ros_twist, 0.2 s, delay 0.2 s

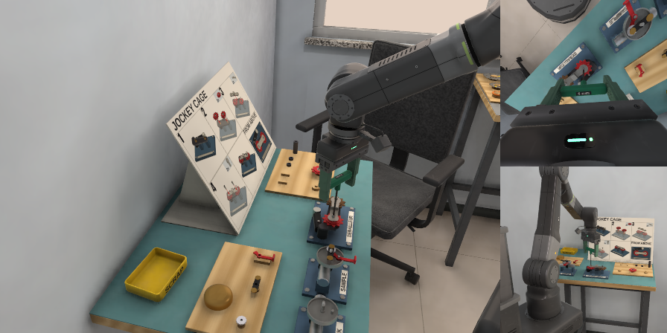R 498 91 135, 0 0 -100, 13 99 0, 75. Base. Camera 152 750 635, 57 -63 -53, -74 -68 1

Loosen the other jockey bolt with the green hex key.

twist: {linear: {x: 0.000, y: 0.000, z: 0.000}, angular: {x: 0.02, y: 0.00, z: 2.08}}
gripper: {position: 0.065}
cmd_vel: {linear: {x: 0.000, y: 0.000}, angular: {z: 0.00}}
